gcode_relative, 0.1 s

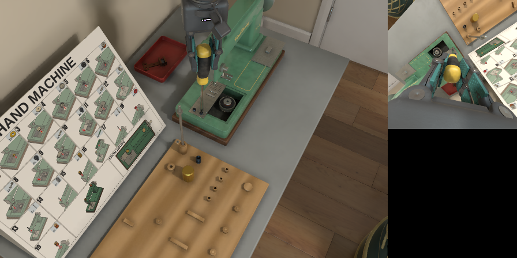R 889 30 243, 0 1 -100, 91 41 0, 28. Base. Camera 727 605 840, 17 -54 -82, -96 -29 -1

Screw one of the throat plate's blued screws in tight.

G91 G1 X-0.5 Y0.7 Z0.0 A-0.2 B0.0 C-11.2 S0.0
